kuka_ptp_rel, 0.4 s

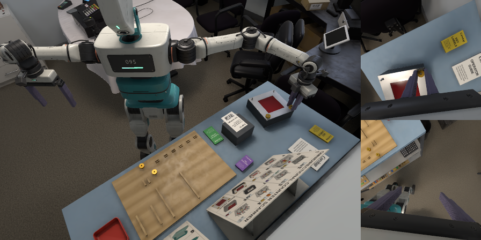R joints 124 68 -89 119 -62 112 -124, 329 -305 306, 0 0 -100, -1 -100 0, 128. L joints 88 111 -93 62 -87 86 -116, 134 779 93, 0 0 -100, 92 40 0, 22. Torso joints 396. Base. Camera 905 325 930, -62 -11 -78, -8 99 -7

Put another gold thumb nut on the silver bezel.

R: PTP_REL {A1 0.12, A2 -0.11, A3 0.07, A4 -0.14, A5 0.13, A6 0.14, A7 0.04}
L: PTP_REL {A1 -0.39, A2 0.00, A3 0.32, A4 -0.07, A5 0.25, A6 -0.08, A7 -41.71}
L: GRIP(10.9)
SET_torso({t1 -1.2})
